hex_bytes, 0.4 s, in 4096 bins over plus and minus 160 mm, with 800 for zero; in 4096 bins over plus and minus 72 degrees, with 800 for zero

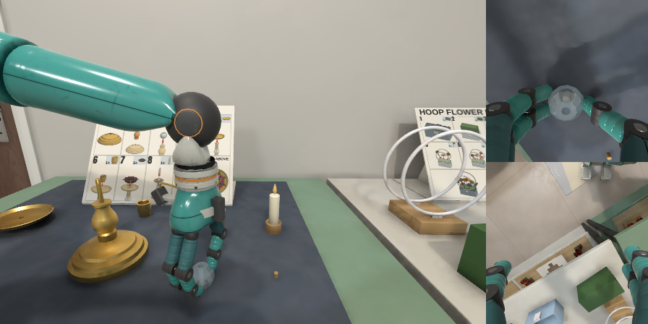R 422 -21 19, 0 100 0, -85 0 52, 126, tips 0 -75 146, 12 74 147, -12 74 147. L -64 261 300, 0 100 -1, 47 0 88, 33, tips 0 25 145, 12 -25 147, -12 -25 147. Base. Camera 292, 0 26 96, 100 0 0

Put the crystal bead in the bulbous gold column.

8008008008008008000008008008008008008008008008008017FF7C2800800800E1E8006E379B8008FB7C28008FC7C1800800800
